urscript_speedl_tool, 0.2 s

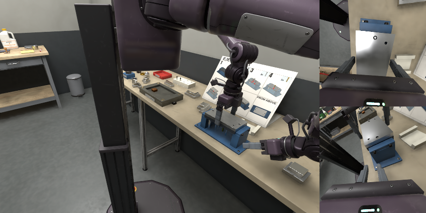R 347 444 483, -50 57 65, 87 28 42, 26. L 299 414 628, 0 100 0, 81 0 59, 104. Base. Camera 510, 0 49 87, 100 -1 0

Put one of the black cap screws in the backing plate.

speedl(in_tool([-0.001, 0.002, -0.001, 0.00, 0.00, 0.00]), a=5) # right
rq_move(195) # right
speedl(in_tool([0.000, -0.002, -0.048, 0.00, 0.00, 0.00]), a=5) # left
rq_move(14) # left
set_base([0.000, 0.000, 0.00])
